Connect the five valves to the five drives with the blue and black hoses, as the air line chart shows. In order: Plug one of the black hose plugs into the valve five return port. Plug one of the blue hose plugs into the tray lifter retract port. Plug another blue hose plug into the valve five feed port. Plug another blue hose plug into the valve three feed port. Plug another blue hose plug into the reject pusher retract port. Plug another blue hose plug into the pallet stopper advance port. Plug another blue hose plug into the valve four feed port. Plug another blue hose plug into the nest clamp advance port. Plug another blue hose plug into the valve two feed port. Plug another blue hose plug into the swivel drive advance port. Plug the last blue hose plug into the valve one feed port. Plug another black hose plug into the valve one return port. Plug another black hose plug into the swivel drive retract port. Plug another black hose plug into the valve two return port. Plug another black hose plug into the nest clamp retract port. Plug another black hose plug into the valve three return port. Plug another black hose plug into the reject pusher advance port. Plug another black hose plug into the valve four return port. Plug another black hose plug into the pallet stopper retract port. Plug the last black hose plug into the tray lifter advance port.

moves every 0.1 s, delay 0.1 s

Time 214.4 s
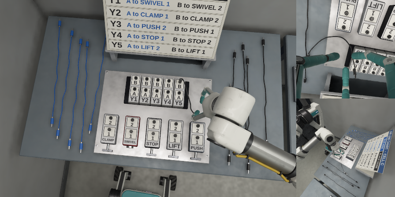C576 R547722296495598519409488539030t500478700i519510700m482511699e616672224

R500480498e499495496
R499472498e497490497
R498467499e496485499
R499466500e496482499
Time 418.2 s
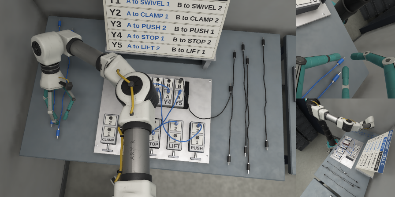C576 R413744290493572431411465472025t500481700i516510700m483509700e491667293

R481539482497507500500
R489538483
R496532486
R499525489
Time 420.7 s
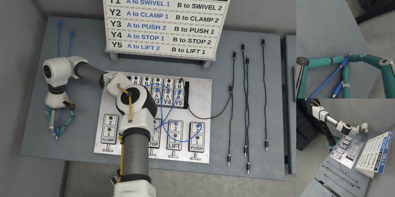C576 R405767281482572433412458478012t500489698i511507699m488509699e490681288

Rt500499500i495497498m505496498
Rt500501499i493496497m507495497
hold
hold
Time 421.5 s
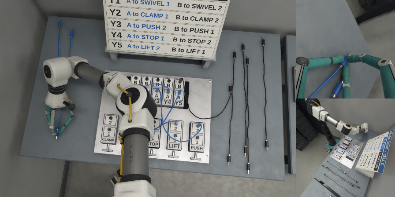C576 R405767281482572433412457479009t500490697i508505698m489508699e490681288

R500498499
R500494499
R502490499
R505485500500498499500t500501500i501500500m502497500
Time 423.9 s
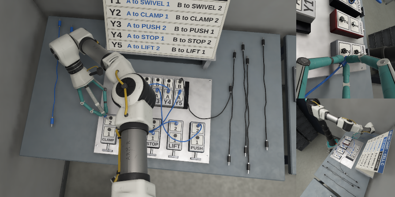C576 R454754298539566436443462427008t500489699i506503698m489508699e489669292

hold
hold
R498501500t500501499i501500500m502496498
R497504502t500501500i502501501m501497499
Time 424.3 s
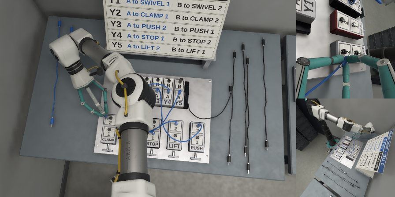C576 R455754298540565436443462427008t500489699i506503698m489507700e489669292

R498506501t500501500i501501500
R499506500501500501500t500504499i498499499m504497498
R500505499
R501503499m503497499
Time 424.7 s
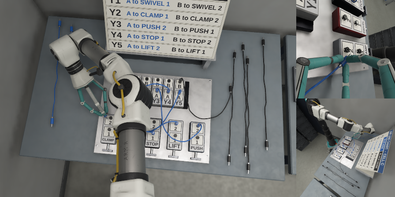C576 R454756299540566436444462427008t500489699i506503698m489507699e487670292

R501504498500500500500t500501500i500500501m500499500
R501505498t500498500i501501500m499499500
R501505497t500497500i502501500m498499500
Rt500497500i501500500m497500500
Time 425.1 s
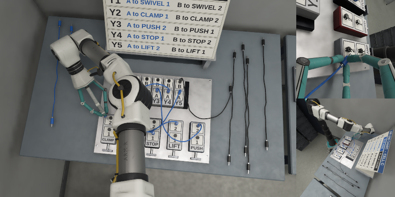C576 R454757299539566436444462427011t500488699i509505698m488508700e487671292

Rt500497500i501500500m497501500
hold
hold
hold
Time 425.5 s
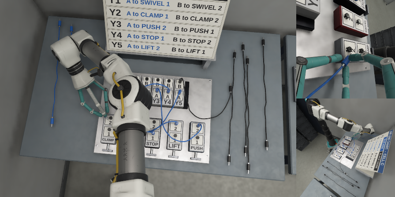C576 R454758299539566436444462427018t500484699i512507698m485509700e486672292

R501500498t500501501i502501501m503498500
Rt500503501m504497500
Rt500504501m504497500
Rt500502499i495497499m504498498
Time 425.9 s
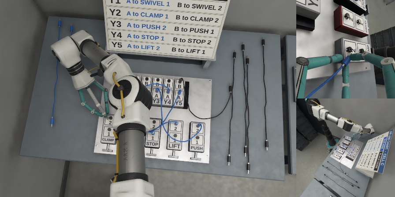C576 R454758299539566436444462427016t500487700i514508699m488507700e487672292

Rt500504498i491495497m507496497
Rt500506498i488493497m509495497
R500498499t500507498i487493496m510495497
R499497499t500507497i486492495m510495496
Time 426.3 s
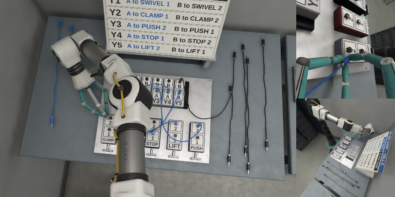C576 R454758299540566436444462427011t500489699i513507699m491505699e487672292

R499496498t500508497i484491494m512494495
R499492498t500508497i483491494m513493495
R500489498
R501488497503500502500i485492494e509489502
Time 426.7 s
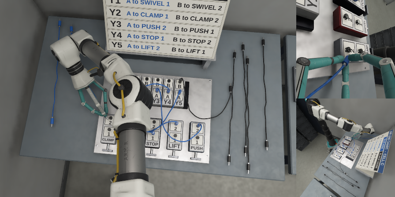C576 R454757299540566436444462427008t500490698i511506699m492504698e487671292

R501489495505499504500
R502488493509498508500
R503487491511497510500
R503485491513497511500
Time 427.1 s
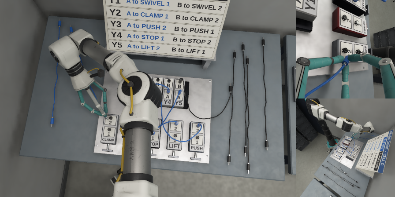C576 R454754298537572441447464423007t500490698i510506699m492504698e493666292

R502484491514497512500t500509497i485492494m514494495
R502485490514497512500t500508497i486492494m513495495
R503485489514497512500
R505488487513496512500
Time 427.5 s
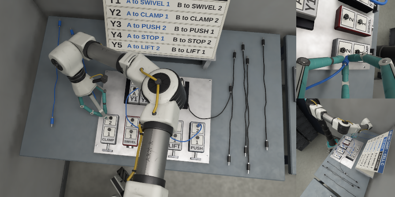C576 R455750296528585456455471416007t500491698i510506699m492504698e509659292

R506489486513496512500i485491494m513494495
R507491484513497512500t500507498i486492494
R508491482513497512500
R508492481514497512500m512495495
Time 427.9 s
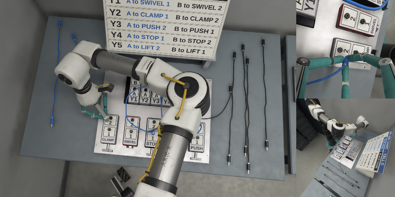C576 R456748293517594471462479410007t500490698i510505699m492504698e524654288

R508492481514497512500
R508492481514497512500
R507492481513496512500
R507493481513496512500
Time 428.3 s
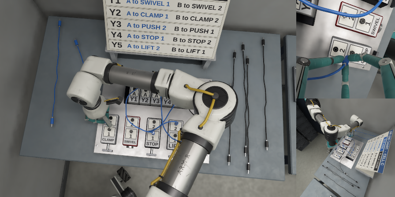C576 R458746288504599488468489406007t500490698i510505699m492504698e538651281

R507495482513496512500
R506498484513497511500
R505502486511497510500
R503505489509498507500
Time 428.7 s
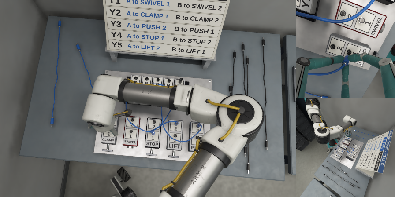C576 R460745284490599503473500404007t500490698i510505699m492504698e550649272

R501506492506498506500
R499504495504499503500
hold
hold
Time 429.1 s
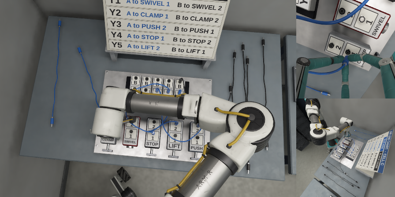C576 R460747282484598510475505403007t500490698i510505699m492504698e555648268

R500499499
hold
hold
hold
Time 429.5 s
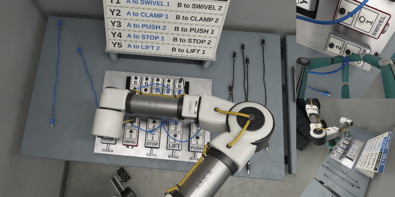C576 R460747282484598510475506403007t500490698i510505699m492504698e555648268

R500501499502500500500
R501503499503500500500
R501505498504500500500
R501506498504500500500i486491494
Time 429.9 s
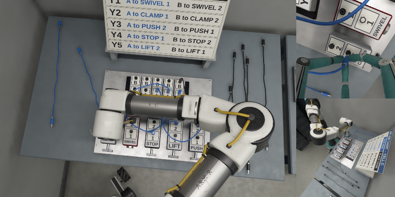C576 R460748283484598512475508404007t500490698i510505699m492504698e556648268

R500504498503500500500
hold
hold
hold
